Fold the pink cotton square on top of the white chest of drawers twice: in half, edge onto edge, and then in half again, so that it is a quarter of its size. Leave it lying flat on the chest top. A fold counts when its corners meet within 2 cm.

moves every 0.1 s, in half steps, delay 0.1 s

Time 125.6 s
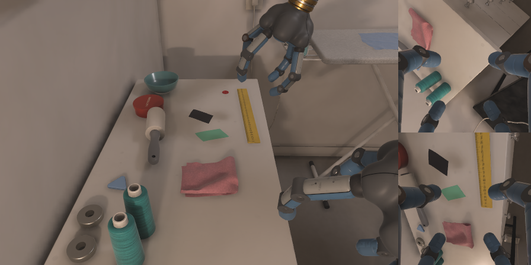C535 R536579433459591502555526421099t500441679i559500679m500559679r441500679e633530509 L543579315461583541588546489100t500560679i560500679m500440679r441500679e618516378

hold
hold
hold
hold
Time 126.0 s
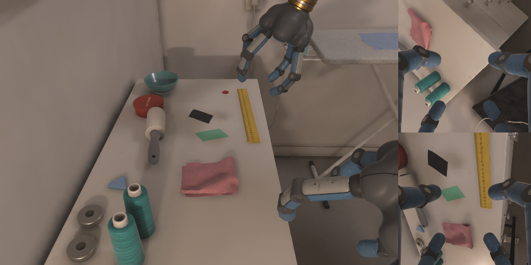C535 R536579433459591502555526421099t500441679i559500679m500559679r441500679e633530510 L543579315462583541588546488100t500560679i560500679m500440679r441500679e618516379

hold
hold
hold
hold
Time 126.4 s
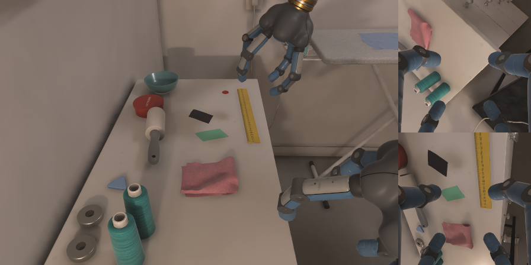C535 R536579433459591502555526421099t500441679i559500679m500559679r441500679e633530510 L543579315462583541588546488100t500560679i560500679m500440679r441500679e618516379

hold
hold
hold
hold
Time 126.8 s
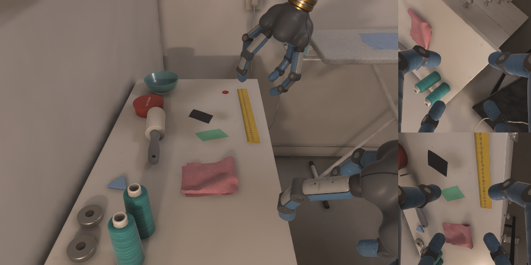C535 R536579433459591502555526421099t500441679i559500679m500559679r441500679e633530510 L543579315462583541588546488100t500560679i560500679m500440679r441500679e618516379

done
